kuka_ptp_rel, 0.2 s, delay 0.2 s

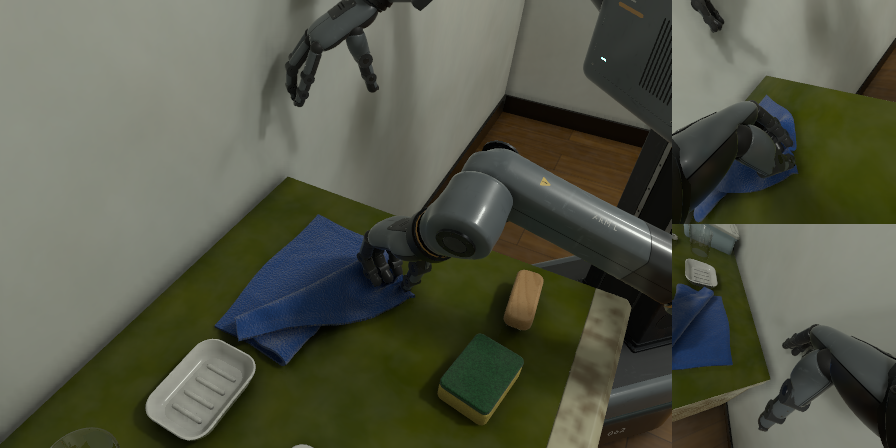R joints 82 59 -59 96 -113 81 -126, 600 -80 912, 0 0 -100, 100 0 0, 96, tips 17 -13 122, 29 106 124, 6 107 125, -18 107 121. L joints 32 52 -26 107 79 -72 -26, 570 166 742, 0 -1 -100, -40 92 -1, 10, tips 17 -32 124, 25 -58 125, 6 -59 125, -14 -61 121. Torso joints 465. Camera 784 658 1320, -18 -72 -67, -97 25 -1

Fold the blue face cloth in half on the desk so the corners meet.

L: PTP_REL {A1 0.30, A2 -0.23, A3 -0.20, A4 -0.33, A5 -0.10, A6 0.00, A7 0.00}
L: GRIP(0.0)
L: SET_thumb({thumb_x 0.6, thumb_y -3.0, thumb_z 0.3})
L: SET_index({index_x -0.5, index_y 5.0, index_z -0.7})
L: SET_middle({middle_x 0.0, middle_y 2.8, middle_z 0.0})
L: SET_ring({ring_x 0.2, ring_y 2.4, ring_z 0.0})
